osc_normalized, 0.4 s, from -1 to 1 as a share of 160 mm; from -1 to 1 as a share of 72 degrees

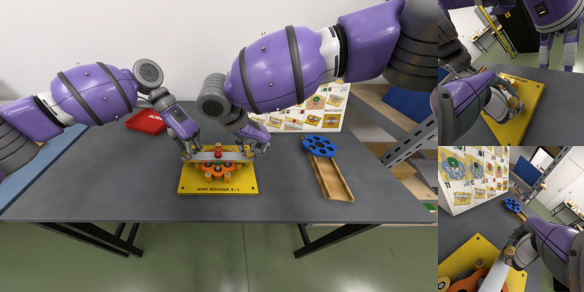R 490 -95 80, 0 0 -100, 12 -99 0, 17, tips 17 31 123, 23 62 123, 7 64 122, -10 40 62. L 495 102 79, 0 1 -100, 54 84 1, 11, tips 13 -35 122, 31 -63 124, 3 -58 121, -10 -40 63. Base. Head 0 45. Camera 184 1 414, 71 0 -71, 0 -100 0

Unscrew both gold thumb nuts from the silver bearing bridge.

[0.001, 0.000, 0.004, 0.000, -0.002, 0.618, 1.00, -0.003, -0.021, 0.045, 0.002, -0.007, 0.010, -0.002, -0.003, 0.014, 0.000, 0.003, -0.017, 0.003, -0.001, 0.001, 0.002, -0.002, 0.619, 1.00, -0.024, 0.076, 0.088, 0.006, -0.042, 0.031, 0.001, -0.032, 0.034, 0.000, 0.000, -0.017, 0.002, -0.004, -0.001, 0.000, 0.000]
